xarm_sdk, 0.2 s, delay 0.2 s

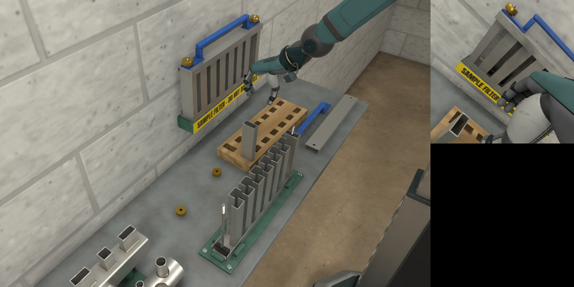R 53 -572 256, 0 -7 -100, -4 -100 7, 50, tips 15 14 124, 21 79 126, 4 80 125. Base. Camera 809 -171 844, -60 -44 -67, -59 80 0
arm.set_servo_cartesian([52.7, -572.5, 256.0, 176.2, -0.1, -2.3])
arm.set_gripper_position(445)
arm.move_thumb(15.0, 14.4, 124.3)
arm.move_index(21.0, 79.4, 125.5)
arm.move_middle(3.9, 79.8, 125.0)
base.move(0.0, 0.0, 0.0)

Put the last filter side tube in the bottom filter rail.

arm.set_servo_cartesian([52.8, -574.0, 199.0, 175.8, -0.1, -2.3])
arm.set_gripper_position(448)
arm.move_thumb(15.2, 14.7, 124.3)
arm.move_index(20.9, 79.6, 125.6)
arm.move_middle(4.6, 80.3, 125.0)
